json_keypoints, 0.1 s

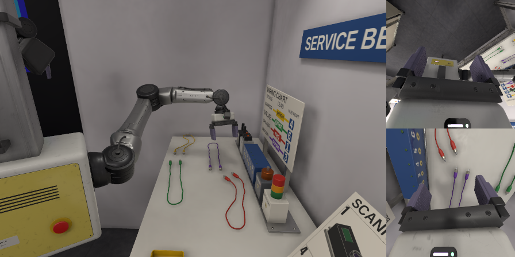R 100 -709 1042, -27 4 -96, 24 97 -3, 94. L 448 -9 1310, 0 0 -100, 0 -100 0, 94. Base. Camera -613 -159 1401, 83 -45 -34, -48 -88 0
{"right": {"points": [133.2, -713.0, 1157.8, 86.5, -764.0, 1044.4, 114.1, -653.4, 1040.6]}, "left": {"points": [448.2, -9.3, 1429.9, 448.3, -66.3, 1309.9, 448.3, 47.7, 1309.9]}, "base": [0.0, 0.0, 0.000]}

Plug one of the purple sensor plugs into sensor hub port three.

{"right": {"points": [128.5, -713.3, 1144.8, 87.9, -764.2, 1029.0, 126.4, -657.0, 1024.5]}, "left": {"points": [447.9, -9.5, 1430.2, 448.0, -66.5, 1310.2, 448.1, 47.5, 1310.2]}, "base": [0.1, 0.1, 0.000]}
